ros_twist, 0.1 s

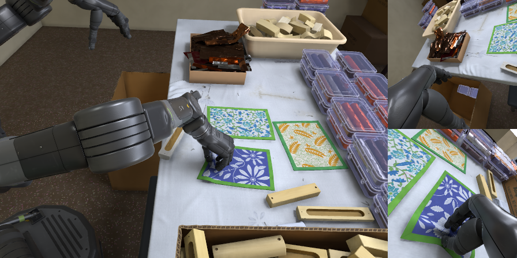R 586 -426 16, 2 1 -100, 61 -79 0, 14, tips 15 20 125, 21 47 125, 4 50 126, -13 48 122, -28 51 109. L 501 -50 291, 0 0 -100, -100 0 0, 96, tips 15 12 123, 21 -106 124, 4 -106 125, -13 -107 122, -28 -104 102. Camera 143 -732 636, 54 50 -68, 71 -71 4

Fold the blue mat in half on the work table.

right_twist: {linear: {x: 0.000, y: 0.000, z: 0.000}, angular: {x: 0.00, y: 0.00, z: 0.00}}
right_gripper: {position: 0.000}
right_thumb: {thumb_x: 0.010, thumb_y: 0.160, thumb_z: -0.050}
right_index: {index_x: -0.010, index_y: -0.087, index_z: -0.032}
right_middle: {middle_x: 0.010, middle_y: -0.045, middle_z: -0.011}
right_ring: {ring_x: 0.000, ring_y: 0.000, ring_z: 0.000}
right_little: {little_x: 0.000, little_y: 0.000, little_z: 0.000}
left_twist: {linear: {x: 0.000, y: 0.000, z: 0.000}, angular: {x: 0.00, y: 0.00, z: 0.00}}
left_gripper: {position: 0.096}
left_thumb: {thumb_x: 0.000, thumb_y: 0.000, thumb_z: 0.000}
left_index: {index_x: 0.000, index_y: 0.000, index_z: 0.000}
left_middle: {middle_x: 0.000, middle_y: 0.000, middle_z: 0.000}
left_ring: {ring_x: 0.000, ring_y: 0.000, ring_z: 0.000}
left_little: {little_x: 0.000, little_y: 0.000, little_z: 0.000}
